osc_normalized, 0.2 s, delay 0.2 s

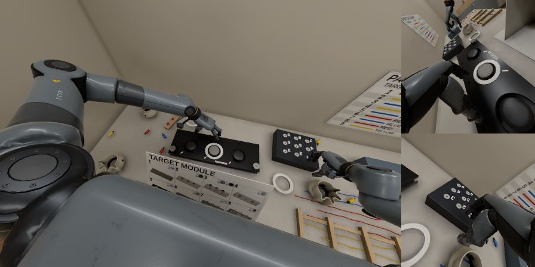R 451 -399 106, 0 1 -100, 100 2 0, 52, tips 17 12 124, 27 81 124, 6 81 125, -13 40 67. L 483 101 86, 1 -2 -100, -10 99 -2, 96, tips 17 13 122, 29 -106 123, 6 -107 124, -13 -40 66. Base. Head 17 57. Camera 117 20 682, 52 16 -84, 29 -96 0

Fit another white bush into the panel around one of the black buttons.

[0.000, 0.000, 0.000, 0.000, 0.000, 0.000, -0.07, 0.000, 0.000, 0.000, 0.000, 0.000, 0.000, 0.000, 0.000, 0.000, 0.000, 0.000, 0.000, 0.183, 0.165, -0.008, -0.007, -0.001, 0.037, -1.00, 0.000, 0.000, 0.000, 0.000, 0.000, 0.000, 0.000, 0.000, 0.000, 0.000, 0.000, 0.000, 0.000, 0.000, 0.000, 0.000, 0.000]
